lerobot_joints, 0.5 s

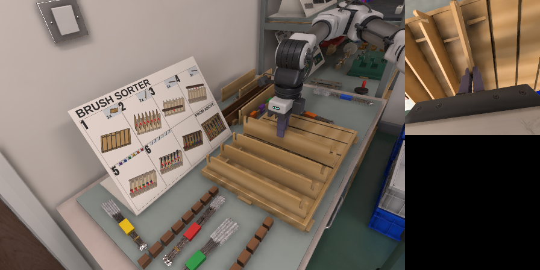R joints 47 98 -85 139 -82 88 -87, 536 126 899, 2 0 -100, -1 -100 0, 5. Torso joints 602. Base. Camera 312 673 1308, 58 -57 -58, -75 -65 -10
{"j1.pos": 46.6, "j2.pos": 97.5, "j3.pos": -85.1, "j4.pos": 138.7, "j5.pos": -82.4, "j6.pos": 87.6, "j7.pos": -87.4, "grip.pos": 5, "t1.pos": 602.1, "forward.pos": 0.0, "left.pos": 0.0, "turn_left.pos": 0.0}

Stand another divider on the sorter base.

{"j1.pos": 46.5, "j2.pos": 97.2, "j3.pos": -85.9, "j4.pos": 138.7, "j5.pos": -83.2, "j6.pos": 87.3, "j7.pos": -87.9, "grip.pos": 0, "t1.pos": 602.1, "forward.pos": 0.0, "left.pos": 0.0, "turn_left.pos": 0.0}
